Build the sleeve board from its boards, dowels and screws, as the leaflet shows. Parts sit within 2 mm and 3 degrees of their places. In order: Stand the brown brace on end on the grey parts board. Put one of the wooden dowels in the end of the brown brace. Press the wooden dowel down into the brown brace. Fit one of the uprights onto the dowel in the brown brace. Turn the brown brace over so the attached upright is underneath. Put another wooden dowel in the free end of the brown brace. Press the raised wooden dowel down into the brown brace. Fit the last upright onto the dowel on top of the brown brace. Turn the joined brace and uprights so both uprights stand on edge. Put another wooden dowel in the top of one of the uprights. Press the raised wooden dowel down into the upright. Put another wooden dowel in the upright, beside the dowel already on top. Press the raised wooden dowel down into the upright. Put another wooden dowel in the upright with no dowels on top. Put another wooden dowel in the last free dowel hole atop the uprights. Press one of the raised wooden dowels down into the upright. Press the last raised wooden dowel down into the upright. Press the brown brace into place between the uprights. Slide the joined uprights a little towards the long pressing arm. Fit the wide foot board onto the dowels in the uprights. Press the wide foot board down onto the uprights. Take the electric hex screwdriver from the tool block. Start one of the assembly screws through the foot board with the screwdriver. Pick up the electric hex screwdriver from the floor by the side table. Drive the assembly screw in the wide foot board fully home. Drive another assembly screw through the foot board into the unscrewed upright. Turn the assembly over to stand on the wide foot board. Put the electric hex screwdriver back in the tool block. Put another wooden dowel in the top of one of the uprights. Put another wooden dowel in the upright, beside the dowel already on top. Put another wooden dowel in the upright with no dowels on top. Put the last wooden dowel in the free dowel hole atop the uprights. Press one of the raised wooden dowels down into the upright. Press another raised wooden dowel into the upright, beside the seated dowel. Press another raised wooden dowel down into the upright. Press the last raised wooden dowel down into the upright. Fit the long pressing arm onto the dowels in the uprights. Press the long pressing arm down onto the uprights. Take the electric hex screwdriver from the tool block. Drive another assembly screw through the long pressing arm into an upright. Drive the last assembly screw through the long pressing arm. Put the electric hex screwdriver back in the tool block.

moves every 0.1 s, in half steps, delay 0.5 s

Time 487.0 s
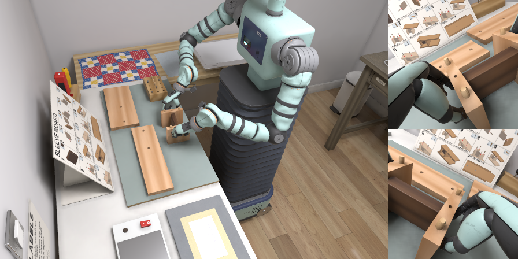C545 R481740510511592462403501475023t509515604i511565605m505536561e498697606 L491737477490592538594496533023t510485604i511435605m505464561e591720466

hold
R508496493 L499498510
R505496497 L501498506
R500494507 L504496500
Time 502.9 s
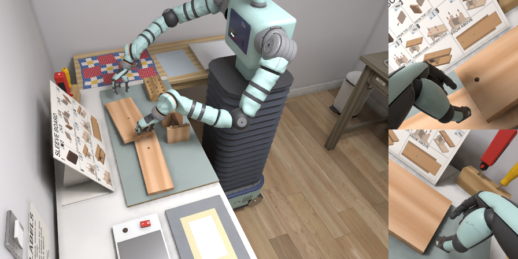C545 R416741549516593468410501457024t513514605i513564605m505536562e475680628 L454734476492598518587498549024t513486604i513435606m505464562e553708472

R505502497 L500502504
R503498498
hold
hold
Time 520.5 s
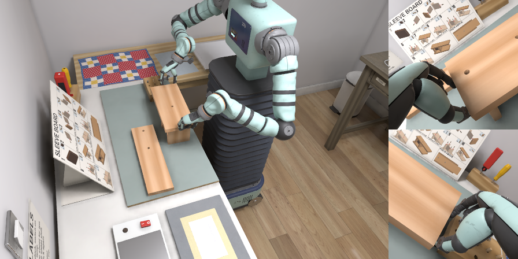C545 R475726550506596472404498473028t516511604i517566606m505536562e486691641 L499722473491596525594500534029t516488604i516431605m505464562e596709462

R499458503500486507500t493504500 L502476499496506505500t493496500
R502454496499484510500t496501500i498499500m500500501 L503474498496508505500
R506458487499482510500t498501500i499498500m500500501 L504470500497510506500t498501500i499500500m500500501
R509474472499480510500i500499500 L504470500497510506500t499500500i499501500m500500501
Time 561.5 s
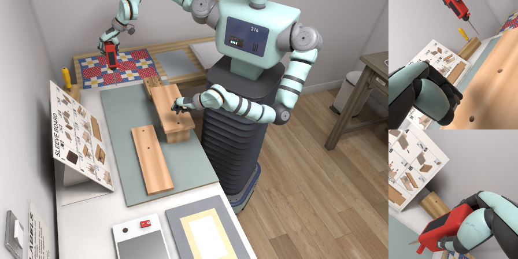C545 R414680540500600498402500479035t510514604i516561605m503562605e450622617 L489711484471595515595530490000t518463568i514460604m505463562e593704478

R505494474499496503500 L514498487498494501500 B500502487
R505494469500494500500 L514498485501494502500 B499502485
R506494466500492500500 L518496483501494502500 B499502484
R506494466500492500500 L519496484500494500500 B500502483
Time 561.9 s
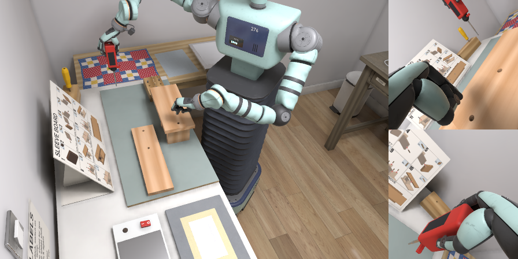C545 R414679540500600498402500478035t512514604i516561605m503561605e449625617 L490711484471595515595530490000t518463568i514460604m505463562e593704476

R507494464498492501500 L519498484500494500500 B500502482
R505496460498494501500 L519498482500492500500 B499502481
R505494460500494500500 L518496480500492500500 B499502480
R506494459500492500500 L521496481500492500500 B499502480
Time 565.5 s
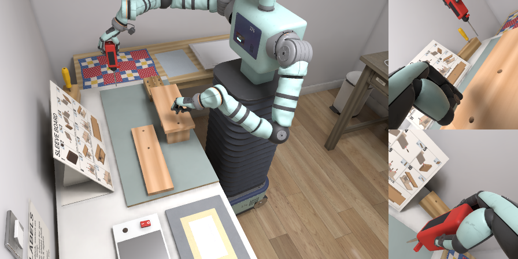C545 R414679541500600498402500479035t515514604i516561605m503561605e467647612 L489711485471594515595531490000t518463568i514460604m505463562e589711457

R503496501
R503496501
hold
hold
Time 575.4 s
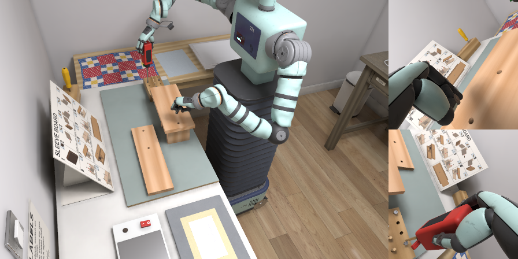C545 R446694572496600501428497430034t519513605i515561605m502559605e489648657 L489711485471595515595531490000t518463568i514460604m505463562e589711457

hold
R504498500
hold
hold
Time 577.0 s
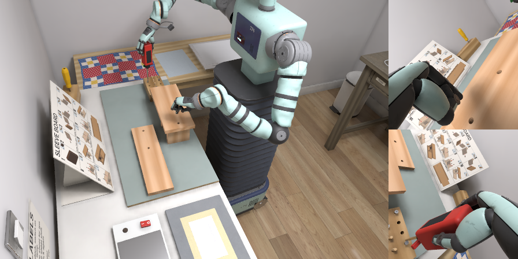C545 R447695572496600501428497430034t519513604i515561605m502559605e489649656 L489711485471595515595531490000t518463568i514460604m505463562e589711457

R503490501
R503490501
R503490498
hold
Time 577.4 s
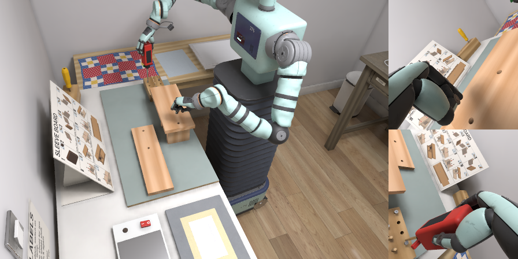C545 R447695571496600501428498430034t519513604i515561605m502559605e489649656 L489711485471595515595531490000t518463568i514460604m505463562e589711457

hold
hold
hold
hold
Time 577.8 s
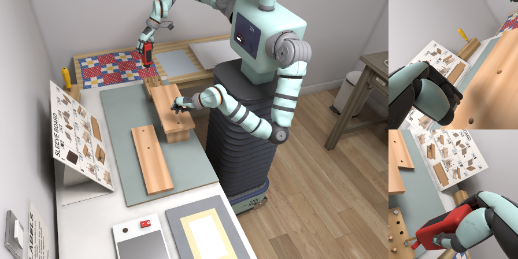C545 R446694572496600501428497430034t519513604i515561605m502559605e489648656 L489711485471595515595531490000t518463568i514460604m505463562e589711457

hold
hold
hold
hold
R503496501
hold
hold
R503494501
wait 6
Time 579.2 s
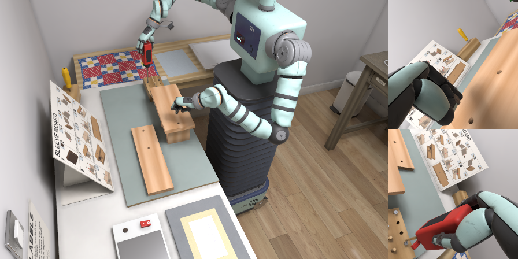C545 R446694572496600501428497430034t519513604i515561605m502559605e489648657 L489711485471595515595531490000t518463568i514460604m505463562e589711457

R506496499501500502500
R513496495503500505500
R515496494504500507500
R515496494504500507500
R510496494503500505500
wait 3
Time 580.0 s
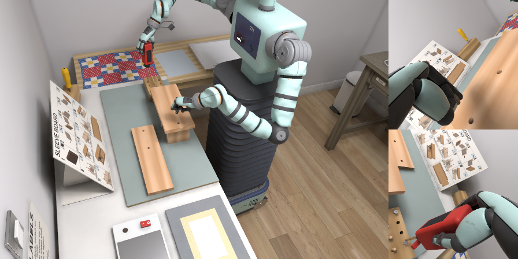C545 R448694571493600502428497430034t519513604i515561605m502559605e488648656 L489711485471595515595531490000t518463568i514460604m505463562e589711457

hold
hold
hold
hold
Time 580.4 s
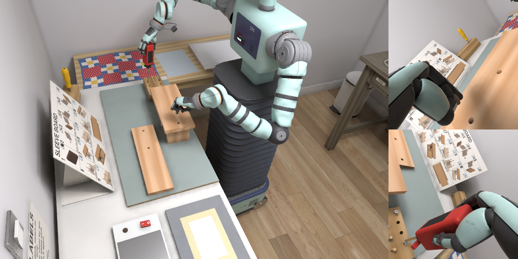C545 R449694570490599504429496430034t519513604i515561605m502559605e488649656 L489711485471595515595531490000t518463568i514460604m505463562e589711457

hold
hold
hold
hold
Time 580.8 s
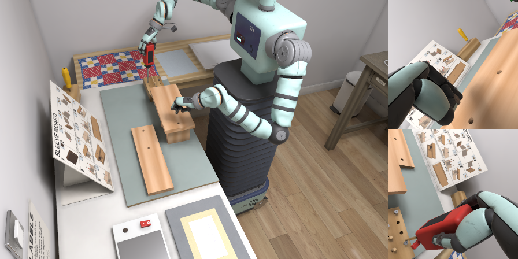C545 R449694570491599504429496430034t519513604i515561605m502559605e488649656 L489711485471595515595531490000t518463568i514460604m505463562e589711457

hold
hold
hold
hold
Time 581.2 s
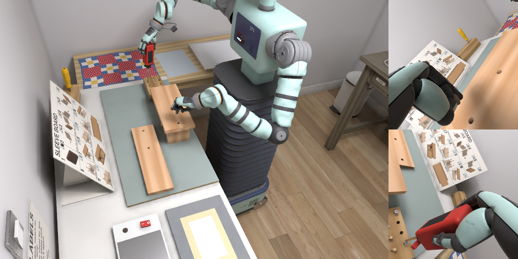C545 R449694570491599504429496430034t519513604i515561605m502559605e488649656 L489711485471595515595531490000t518463568i514460604m505463562e589711457

hold
hold
hold
hold
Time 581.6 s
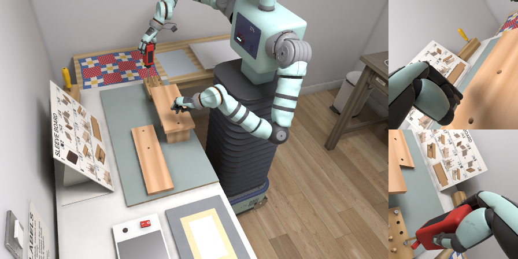C545 R449694570491599504429496430034t519513604i515561605m502559605e488649656 L489711485471595515595531490000t518463568i514460604m505463562e589711457

hold
R503498501
hold
hold
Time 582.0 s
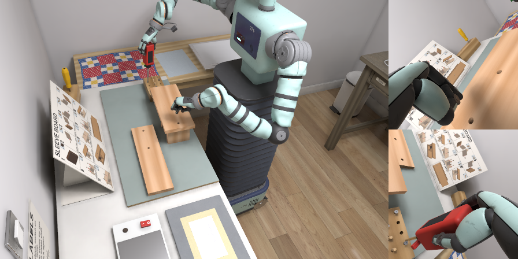C545 R449694570491599504429496430034t519513604i515561605m502559605e488649656 L489711485471595515595531490000t518463568i514460604m505463562e589711457

hold
hold
hold
hold
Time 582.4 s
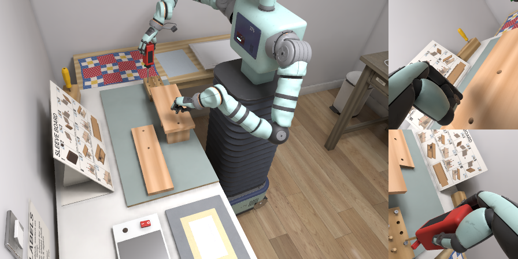C545 R449694570491599503429496430034t519513604i515561605m502559605e488649656 L489711485471595515595531490000t518463568i514460604m505463562e589711457

R502496499
hold
R503496501
hold
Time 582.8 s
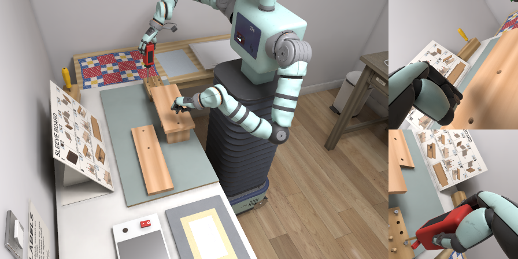C545 R449694570491599504429496430034t519513604i515561605m502559605e488649656 L489711485471595515595531490000t518463568i514460604m505463562e589711457

hold
hold
hold
R502498499
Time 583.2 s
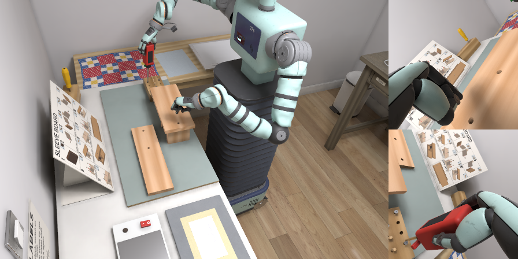C545 R449694570491599504429496430034t519513604i515561605m502559605e488649656 L489711485471595515595531490000t518463568i514460604m505463562e588711457

R502500499
hold
hold
hold
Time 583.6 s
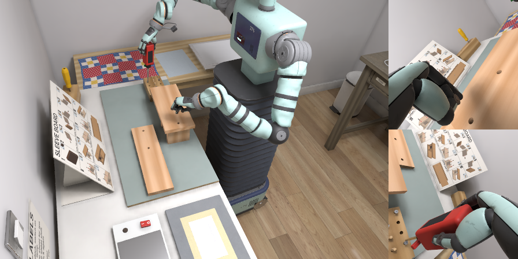C545 R449694570491599504429496430034t519513604i515561605m502559605e488649656 L489711485471595515595531490000t518463568i514460604m505463562e589711457

hold
hold
hold
hold
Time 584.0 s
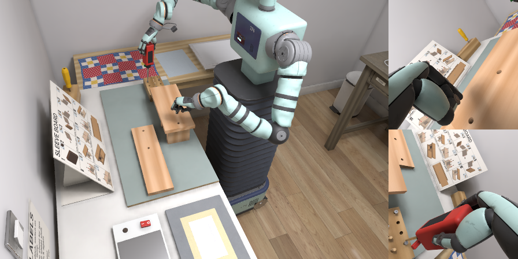C545 R449694570490599504429496430034t519513604i515561605m502559605e488649656 L489711485471595515595531490000t518463568i514460604m505463562e589711457

hold
hold
hold
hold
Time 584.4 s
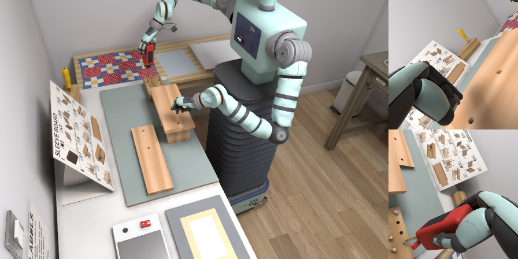C545 R449694570491599504429496430034t519513604i515561605m502559605e488649656 L489711485471595515595531490000t518463568i514460604m505463562e588711457

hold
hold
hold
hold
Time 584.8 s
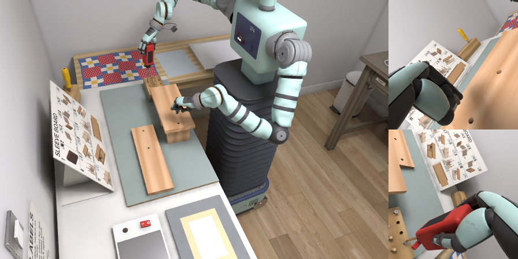C545 R449694570490599504429496430034t518513604i515561605m502559605e488649656 L489711485471595515595531490000t518463568i514460604m505463562e588711457

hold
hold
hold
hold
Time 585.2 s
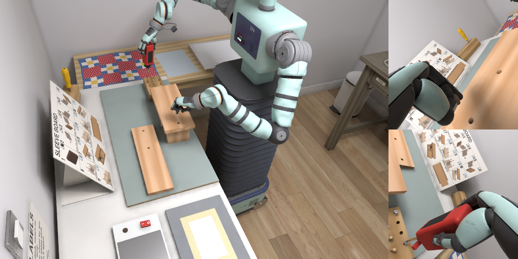C545 R449695570490599504429496430034t518513604i515561605m502559605e488649656 L489711485471595515595531490000t518463568i514460604m505463562e588711457

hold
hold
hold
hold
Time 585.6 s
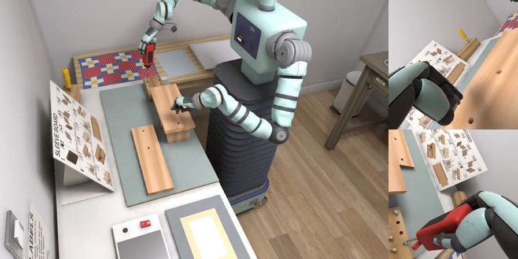C545 R449695570490599504429496430034t518513604i515561605m502559605e488649656 L489711485471595515595531490000t518463568i514460604m505463562e588711457

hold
R502494499
hold
R503496501
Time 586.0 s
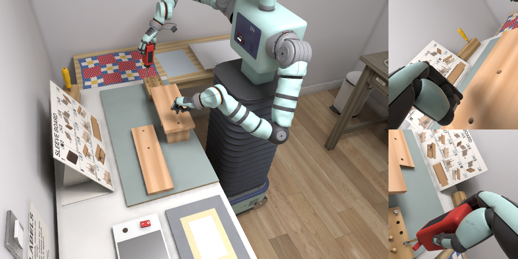C545 R449695570490599504429496430034t518513604i515561605m502559605e488649656 L489711485471595515595531490000t518463568i514460604m505463562e588711457

R503496501
hold
hold
R503498501
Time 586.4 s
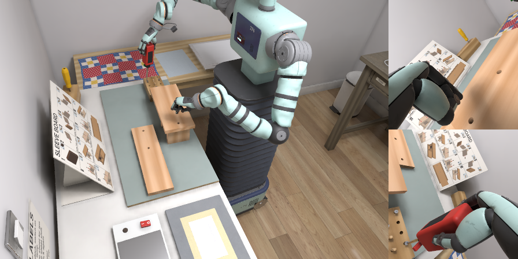C545 R449694570491599504429496430034t518513604i515561605m502559605e488649655 L489711485471595515595531490000t518463568i514460604m505463562e588711457

R502500499
hold
R503500501
hold
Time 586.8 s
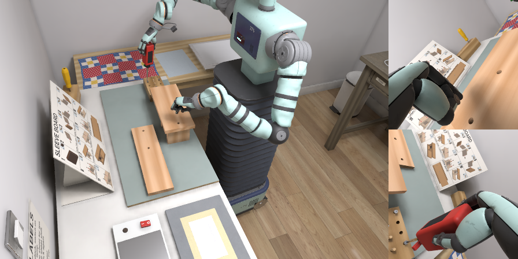C545 R449694570491599504429496430034t518513604i515561605m502559605e488649656 L489711485471595515595531490000t518463568i514460604m505463562e589711457

hold
hold
hold
R503502501
